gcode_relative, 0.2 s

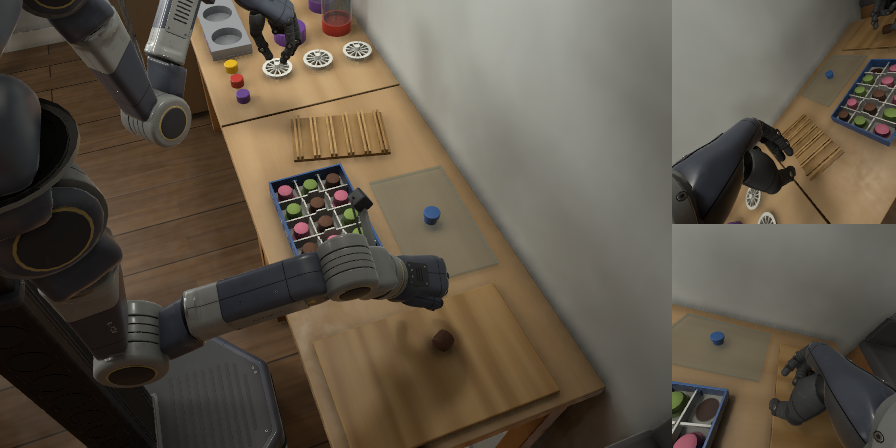R 501 -163 93, 8 33 -94, 98 -20 2, 23, tips 15 20 124, 15 74 125, 6 43 74, -10 40 66, -21 39 59. L 399 325 211, 0 0 -100, -94 33 0, 13, tips 15 -33 124, 24 -61 126, 6 -61 126, -10 -40 66, -22 -39 59. Base. Camera 249 -578 852, 18 59 -79, 96 -29 0

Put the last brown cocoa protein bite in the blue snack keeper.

T1 G91 G1 X6.2 Y-23.5 Z-1.4 A7.0 B-1.2 C-11.5 S23.1
T2 G91 G1 X0.1 Y-0.4 Z0.1 A0.0 B0.0 C0.0 S13.2
